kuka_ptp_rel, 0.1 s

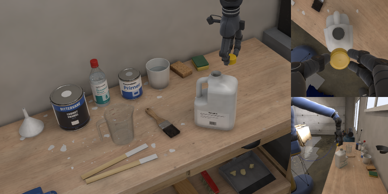R joints 4 139 -23 102 -62 43 -161, 486 -780 348, -1 -1 -100, -13 -99 1, 36, tips 0 -31 176, 15 26 177, -15 30 178. Torso joints 669. Camera 279 430 1174, 33 -70 -64, -93 -35 -10

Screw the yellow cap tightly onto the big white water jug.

GRIP(21.3)
